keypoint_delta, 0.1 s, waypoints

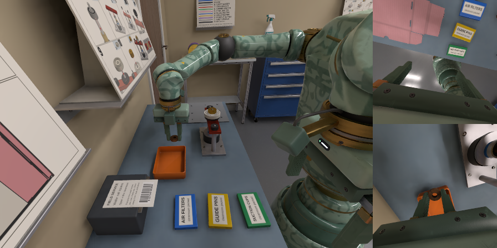R -60 368 511, 0 100 0, 99 0 -10, 28. L 183 247 168, 0 100 0, -1 0 100, 110. Base. Camera 434, -2 53 85, 100 4 0

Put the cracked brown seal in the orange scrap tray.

R493501455506501496488501505 L499500501500501500500501500 B500500500
